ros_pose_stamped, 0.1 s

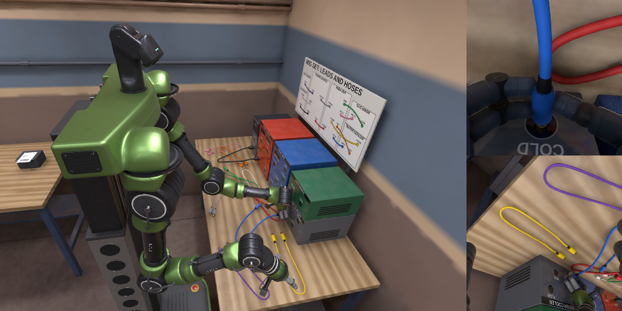R 432 -267 222, 24 30 -93, -78 62 0, 126, tips 0 -75 145, 12 74 147, -12 74 147. L 645 148 39, 20 0 -98, 0 100 0, 11, tips 0 13 127, 12 -14 130, -12 -14 130. Base. Camera 156 -703 1061, 19 80 -56, 98 -20 4
right_pose: {position: {x: 0.4321, y: -0.2666, z: 0.2223}, orientation: {x: -0.426, y: 0.884, z: 0.084, w: 0.174}}
right_gripper: {position: 0.1261}
right_thumb: {thumb_x: 0.0000, thumb_y: -0.0750, thumb_z: 0.1455}
right_index: {index_x: 0.0115, index_y: 0.0739, index_z: 0.1466}
right_middle: {middle_x: -0.0115, middle_y: 0.0739, middle_z: 0.1468}
left_pose: {position: {x: 0.6452, y: 0.1479, z: 0.0388}, orientation: {x: 0.001, y: 0.995, z: 0.002, w: 0.102}}
left_gripper: {position: 0.0107}
left_thumb: {thumb_x: 0.0000, thumb_y: 0.0135, thumb_z: 0.1272}
left_index: {index_x: 0.0115, index_y: -0.0142, index_z: 0.1298}
left_middle: {middle_x: -0.0115, middle_y: -0.0144, middle_z: 0.1295}
base: {forward: 0.0000, left: 0.0000, turn_left: 0.000}

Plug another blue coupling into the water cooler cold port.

right_pose: {position: {x: 0.4322, y: -0.2667, z: 0.2222}, orientation: {x: -0.426, y: 0.884, z: 0.084, w: 0.174}}
right_index: {index_x: 0.0115, index_y: 0.0738, index_z: 0.1467}
right_middle: {middle_x: -0.0115, middle_y: 0.0738, middle_z: 0.1469}
left_pose: {position: {x: 0.6487, y: 0.1477, z: 0.0389}, orientation: {x: 0.001, y: 0.995, z: 0.002, w: 0.102}}
left_gripper: {position: 0.0000}
left_thumb: {thumb_x: 0.0000, thumb_y: -0.0005, thumb_z: 0.1188}
left_index: {index_x: 0.0115, index_y: -0.0013, index_z: 0.1230}
left_middle: {middle_x: -0.0115, middle_y: -0.0015, middle_z: 0.1228}
base: {forward: 0.0000, left: -0.0001, turn_left: 0.000}
